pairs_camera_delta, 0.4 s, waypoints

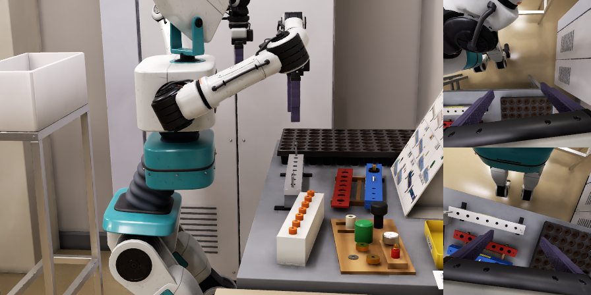R 209 -102 2012, 3 97 26, 2 -26 97, 128. L 58 -222 2236, 2 97 25, 2 -25 97, 128. Base. Camera 615, -3 -97 -25

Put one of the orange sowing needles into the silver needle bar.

R: position x=+0 y=+0 z=+1 rotation rx=-0.1 ry=+0.0 rz=+0.0 | L: position x=+0 y=+0 z=+0 rotation rx=+0.0 ry=+0.0 rz=-0.1 | base forward=+22 left=-2 turn_left=-9.9
